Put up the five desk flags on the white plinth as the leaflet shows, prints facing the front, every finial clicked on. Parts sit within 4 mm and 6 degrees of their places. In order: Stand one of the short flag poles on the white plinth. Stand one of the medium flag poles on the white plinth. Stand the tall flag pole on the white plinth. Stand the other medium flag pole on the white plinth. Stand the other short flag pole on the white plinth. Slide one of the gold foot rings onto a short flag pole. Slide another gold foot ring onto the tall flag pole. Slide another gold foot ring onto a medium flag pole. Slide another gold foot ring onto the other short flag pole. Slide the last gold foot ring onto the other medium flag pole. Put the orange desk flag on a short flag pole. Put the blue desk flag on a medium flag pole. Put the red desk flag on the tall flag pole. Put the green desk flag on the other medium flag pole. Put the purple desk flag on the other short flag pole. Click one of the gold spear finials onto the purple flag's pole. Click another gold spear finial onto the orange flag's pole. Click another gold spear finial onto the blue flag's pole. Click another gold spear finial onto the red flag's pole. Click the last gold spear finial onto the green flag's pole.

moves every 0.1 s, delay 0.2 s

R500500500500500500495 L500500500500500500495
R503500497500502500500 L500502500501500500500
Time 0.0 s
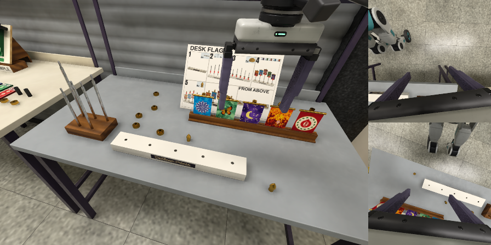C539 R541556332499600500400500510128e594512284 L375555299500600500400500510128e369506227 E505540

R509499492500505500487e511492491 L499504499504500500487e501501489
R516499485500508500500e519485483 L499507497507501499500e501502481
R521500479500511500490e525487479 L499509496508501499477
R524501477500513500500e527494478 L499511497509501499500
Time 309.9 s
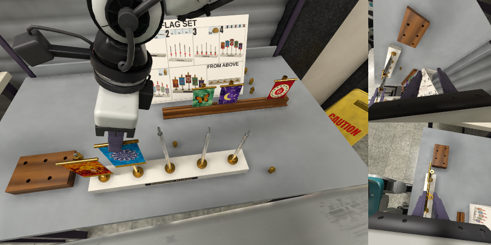C554 R466578294466594496487500599022e560493306 L385572314545574549426501567051e366531207 E490555

R500504501
R501503500
R500503499
R500503500
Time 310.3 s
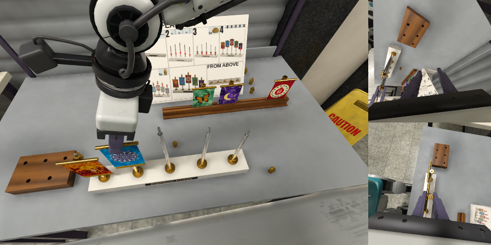C554 R465580294466594496487500599022e559494306 L385573314545574549426501567051e366531207 E490555

R500502500
R500500500
hold
R500500500
hold
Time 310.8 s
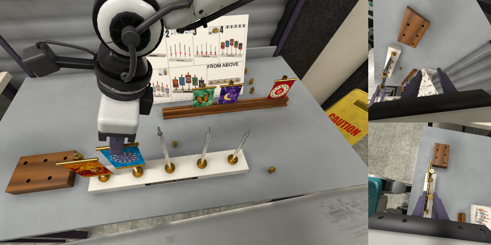C554 R465581294466594496487500599022e559495306 L385572314545574549426501567051e366531207 E490555

hold
hold
R500500500500500500524
hold
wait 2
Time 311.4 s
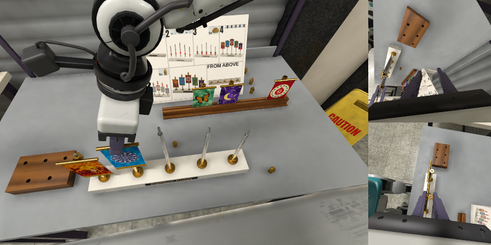C554 R465581294466594496487500599022e559495306 L385573314545574549426501567051e366531207 E490555

hold
R500495500
R500488500
R500479500
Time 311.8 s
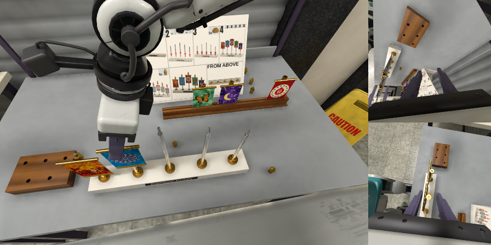C554 R466581294466594496487500599046e559495306 L385573314545574549426501567051e366531207 E490555

R500473499
R500481499
R500493499
hold
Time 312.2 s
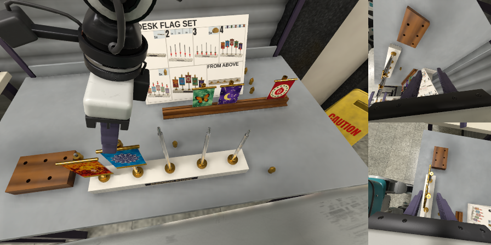C554 R465571294465594496487499599046e561492305 L385572314545574549426501567051e366531207 E490555

hold
R504492519
R510485537
R521488540
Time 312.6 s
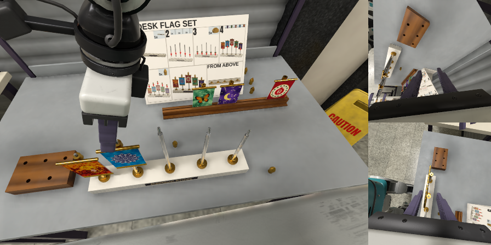C554 R466570295466594496487500599046e562491305 L385572314545574549426501567051e366531207 E490555

R530494536
R535500530501500500500e533507499
R537504525e534507497
R538505523e534510496
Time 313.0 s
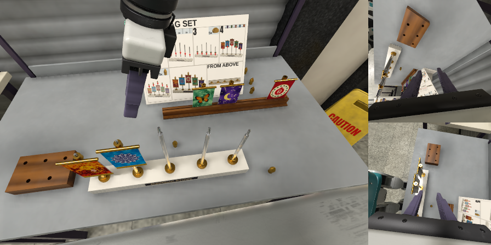C554 R476566312465594496487500599046e572496306 L385572314545574549426501567051e366531207 E490555

R540505523e533511494
R541505522e532511493
R541505521e531511492
R541506520e529512491
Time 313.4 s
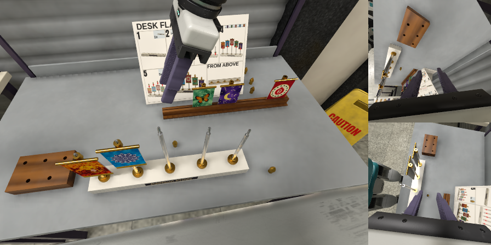C554 R494568322465594496487499599046e587500304 L385572314545574549426501567051e366531207 E490555

R541507520e527512490
R543506522e525512489
R544506523e523512489
R543506523e520511489
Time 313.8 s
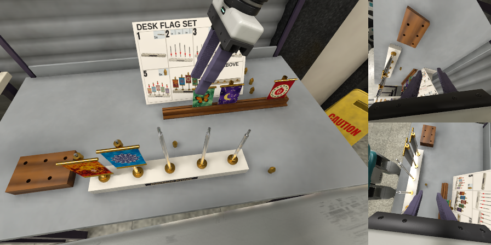C554 R512571331465594496487499599046e601506300 L385573314545574549426501567051e366531207 E490555

R541506523e517510490
R540506521e514509491
R540507520e512508492
R539506520
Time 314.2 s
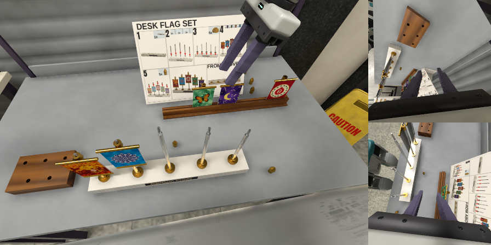C554 R531573341465594496487499599046e611511295 L385572314545574549426501567051e366531207 E490555

R539505521
R541505522
R543505523
R544505523
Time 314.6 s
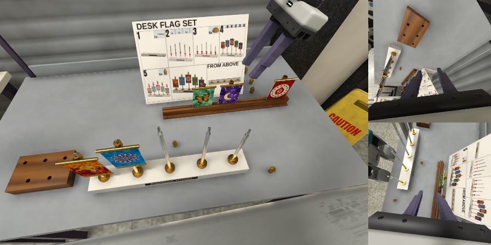C554 R549575350465594496487499599046e615515292 L385572314545574549426501567051e366531207 E490555

R542507522e498502503
R540509523
R538511523
R539516522
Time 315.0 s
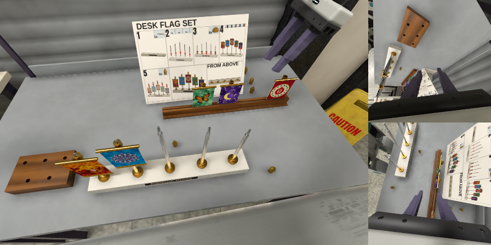C554 R569578360465594496487499599046e616517291 L385572314545574549426501567051e366531207 E490555

R538517522
R535515521
R531512520
R525514515
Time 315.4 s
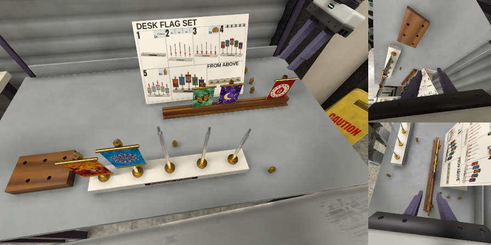C554 R586585370465594496487499599046e612521296 L385572314545574549426501567051e366531207 E490555

R512521507
R502524502
R500519501
R500511501
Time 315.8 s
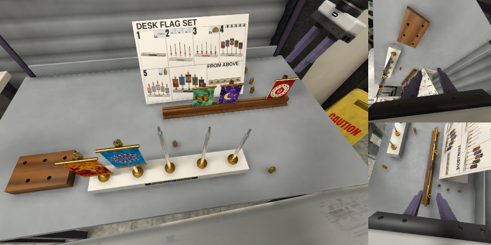C554 R594592374465594496486499599046e604526303 L385572314545574549426501567051e366531207 E490555

hold
hold
hold
R501507500
R502514499
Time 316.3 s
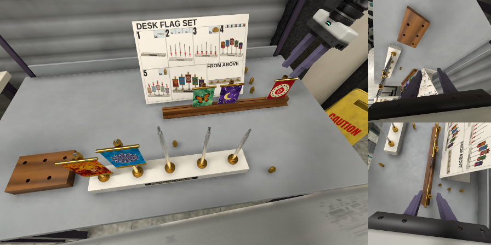C554 R594596374465594496487499599046e604529303 L385572314545574549426501567051e366531207 E490555

R502517499
R501516499
R500513500
R500511500
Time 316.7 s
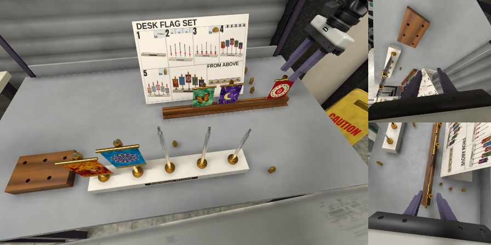C554 R595601374465594496487499599046e604531303 L385572314545574549426501567051e366531207 E490555

R500508500
R500505500
hold
hold
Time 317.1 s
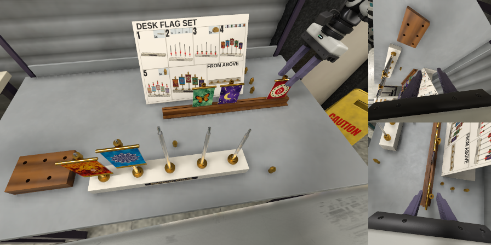C554 R595606374465594496487499599046e603533304 L385572314545574549426501567051e366531207 E490555

hold
R500500500500500500460
R500500500500500500460
R500500500500500500460
R500500500500500500460
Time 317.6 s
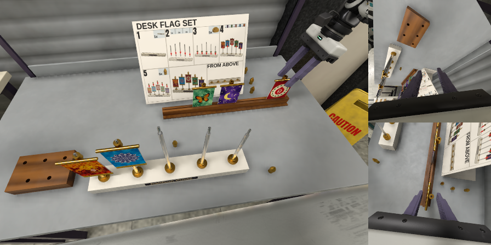C554 R595607374466594496487499599046e603534304 L385572314545574549426501567051e366531207 E490555

R500500500500500500477
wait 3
R500499500
R500497500
R500495500
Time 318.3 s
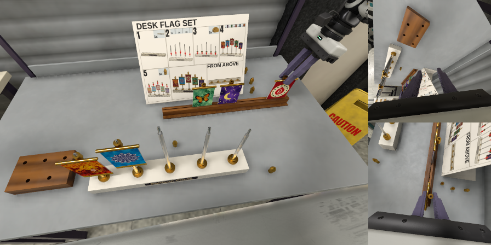C554 R595607374465594496487499599022e603534304 L385572314545574549426501567051e366531207 E490555

R500495500
R500495500
R500495500
R500495500
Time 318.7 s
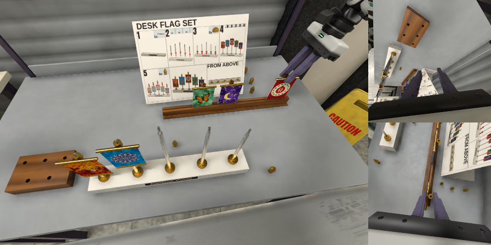C554 R595605374466594496487499599022e604533304 L385572314545574549426501567051e366531207 E490555

R500494500
R500494500
R500494500
R500494500
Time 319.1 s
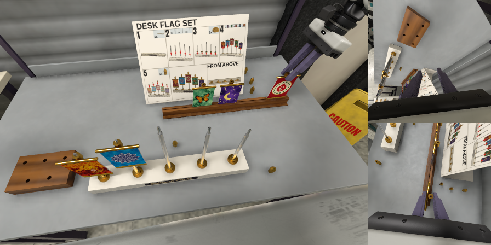C554 R595602374466594496487499599022e604532303 L385572314545574549426501567051e366531207 E490555

R500495500
R500495500
R500494499
R499494499
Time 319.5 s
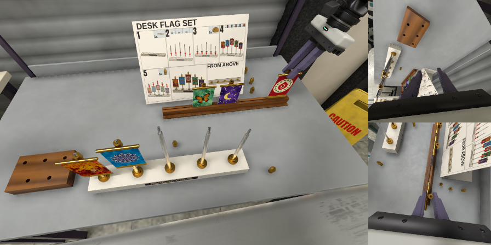C554 R595600374466594496487499599022e604530303 L385572314545574549426501567051e366531207 E490555

R500496500
R500499500
hold
hold
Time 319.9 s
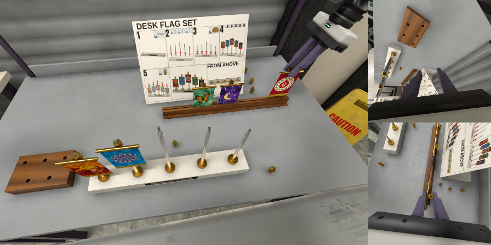C554 R595598374466594496487499599022e605529303 L385572314545574549426501567051e366531207 E490555

R500492500
R499483499
R493476491e515482489
R486473481
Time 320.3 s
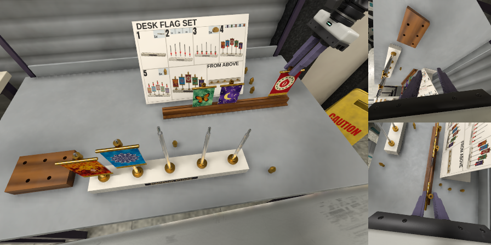C554 R595596374465594496487499599022e605529303 L385572314545574549426501567051e366531207 E490555

R481471477
R479469477499500501500
R474470477
R467473477
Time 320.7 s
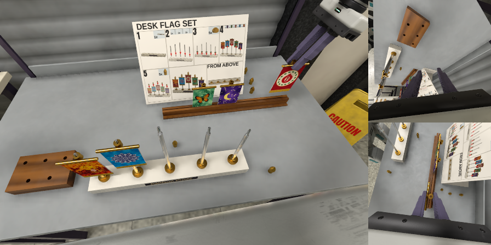C554 R588584366466594497487498599022e614521295 L385572314545574549426501567051e366531207 E490555

R463476478
R462479480
R462482480e500490497
R462483479
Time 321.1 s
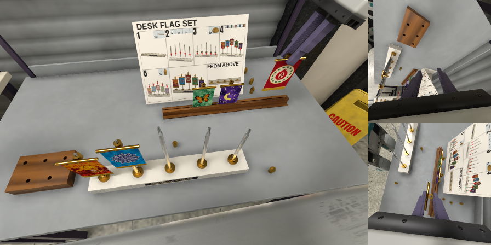C554 R573572356466594497487499599022e619517288 L385572314545574549426501567051e366531207 E490555

R462483478
R462482479
R462481480
R463479480
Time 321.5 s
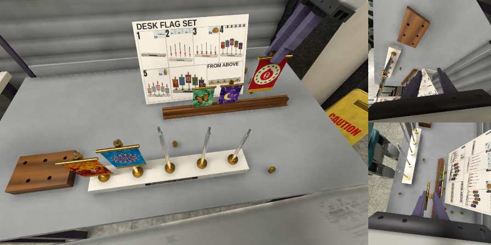C554 R556565347466594496487499599022e619513287 L385572314545574549426501567051e366531207 E490555

R463478480e489484505
R461479480e486482506
R461480479
R461479478
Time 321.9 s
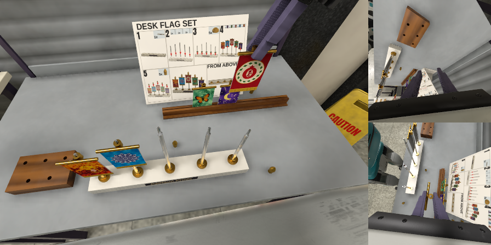C554 R539555338466594496487499599022e615508289 L385572314545574549426501567051e366531207 E490555

R462480479
R463482479
R464482479e479481505
R465481479
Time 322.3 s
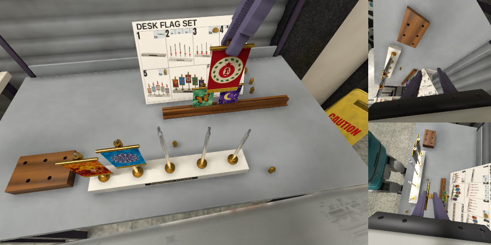C554 R522547329466594496487499599022e608500292 L385572314545574549426501567051e366531207 E490555

R465481478
R464482477
R467484473
R472487468
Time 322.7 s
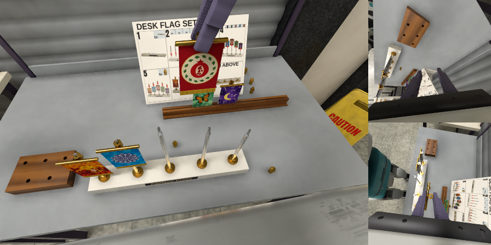C554 R506538319466594496487499599022e598492294 L385572314545574549426501567051e366531207 E490555

R474490464e484482494
R474491463
R482495464
R495502468
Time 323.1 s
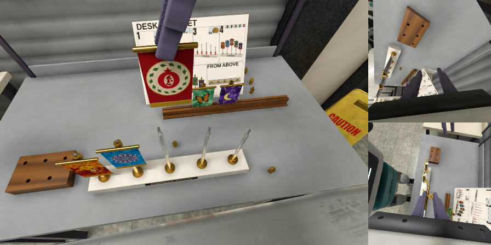C554 R493533305466594496487499599022e589485293 L385572314545574549426501567051e366531207 E490555

R502515477
R504529488
R503541496e505509506
R501547499e502510508
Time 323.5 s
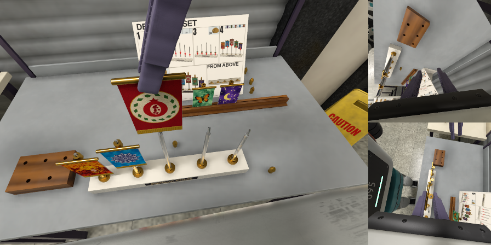C554 R491537292465594497487499599022e588481291 L385572314545574549426501567051e366531207 E490555

R500544503e499511510
R499538507500500500500e497511510
R497529508
R496520507
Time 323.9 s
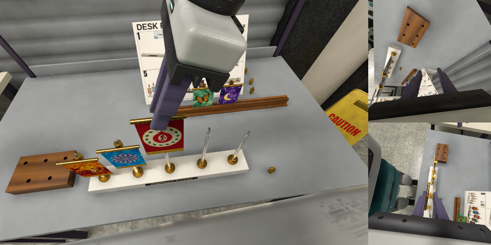C554 R491557293465594496487500599022e589486295 L385573314545574549426501567051e366531207 E490555

R497511504
R499504502
hold
hold
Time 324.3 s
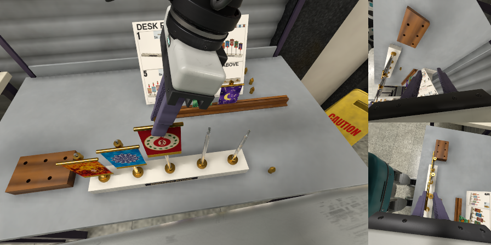C554 R489564295466594496487500599022e587489298 L385573314545574549426501567051e366531207 E490555

hold
R500500500
R499503500
R499505500
R499506500
R499506500
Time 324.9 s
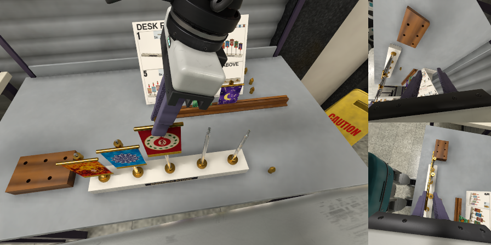C554 R489565295465594496487500599022e587490298 L385573314545574549426501567051e366531207 E490555

R499505500
R499504500
R500500500
hold
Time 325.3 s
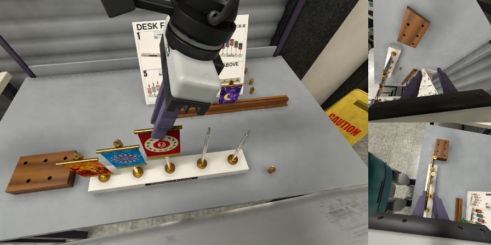C554 R489567295465594496487500599022e586490299 L385573314545574549426501567051e366531207 E490555

hold
hold
hold
hold
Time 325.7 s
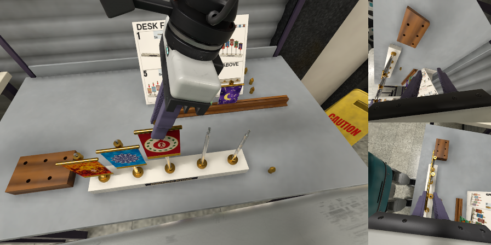C554 R489567295466594496487500599022e586490299 L385573314545574549426501567051e366531207 E490555

R500498500
R500497499
hold
R499499499
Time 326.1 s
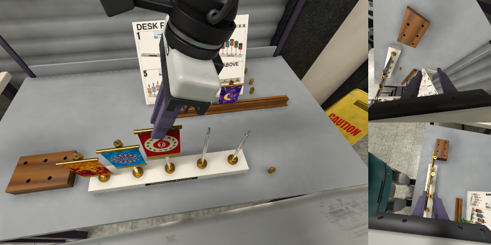C554 R489567295466594496487500599022e586490299 L385573314545574549426501567051e366531207 E490555

hold
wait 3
R500501499
hold
R500500499
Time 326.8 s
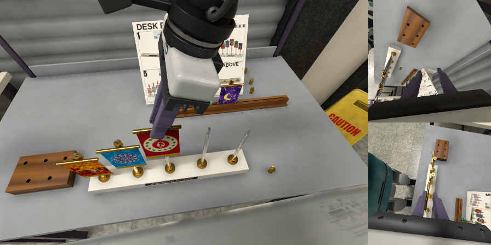C554 R489566295466594496487500599022e586490299 L385573314545574549426501567051e366531207 E490555

R500500499
R500501499
R500502500
R500502501
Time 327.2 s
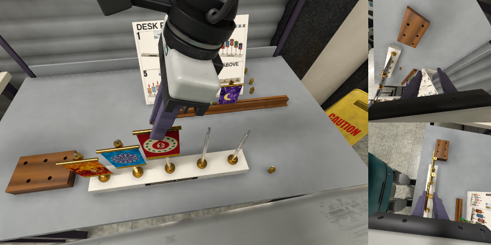C554 R489566294466594496487500599022e586490299 L385573314545574549426501567051e366531207 E490555

R500502501
R501502501
R500500500
R500500500
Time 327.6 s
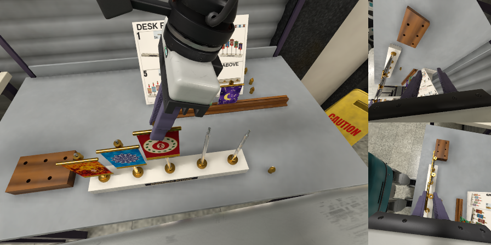C554 R488567295465594496487500599022e585490299 L385573314545574549426501567051e366531207 E490555

hold
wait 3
R501499500
R501498500
R501498501
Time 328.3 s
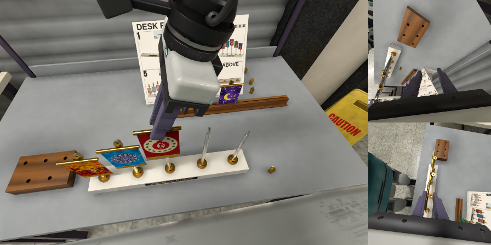C554 R489567295466594496487500599022e585490299 L385573314545574549426501567051e366531207 E490555

hold
hold
hold
hold
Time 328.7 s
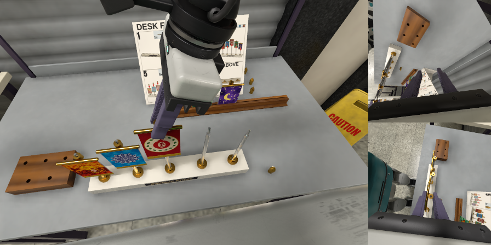C554 R489566295466594496487500599022e586490299 L385573314545574549426501567051e366531207 E490555

hold
R501501500
hold
R500502500
hold
R500501500
R500501500
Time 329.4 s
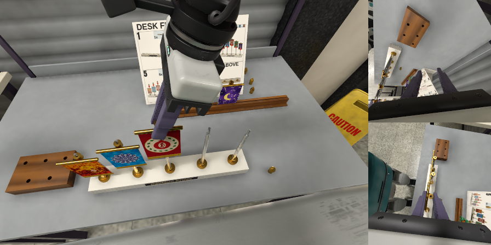C554 R489567295466594496487500599022e586490299 L385573314545574549426501567051e366531207 E490555

R500502501
R500502501
R500502500
R499502499
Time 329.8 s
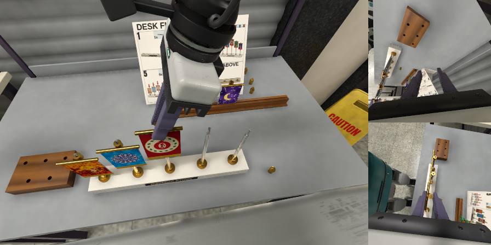C554 R489568295466594496487500599022e586491299 L385573314545574549426501567051e366531207 E490555

R499503499
R500503500
hold
hold
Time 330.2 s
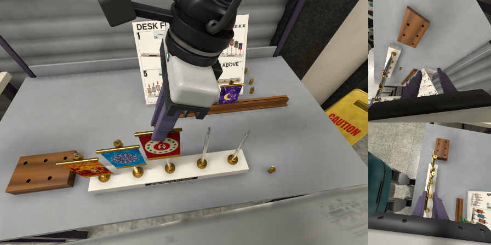C554 R489569295466594496487500599022e586491300 L385573314545574549426501567051e366531207 E490555

hold
R500501499
R500503499
R501504500
R502503502
R503503503
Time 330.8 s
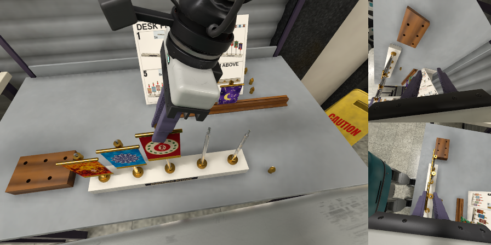C554 R489570295466594496487500599022e586491300 L385573314545574549426501567051e366531207 E490555

R503503503
R503503503
R503503503
R502502502
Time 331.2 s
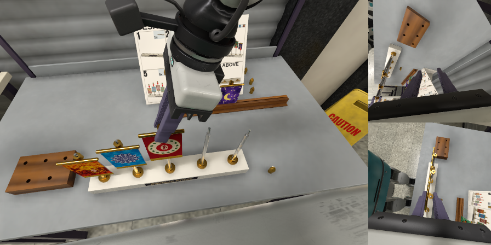C554 R490571296465594496487500599022e587492300 L385573314545574549426501567051e366531207 E490555

R500502501
R499502501
R499502501
R500502501
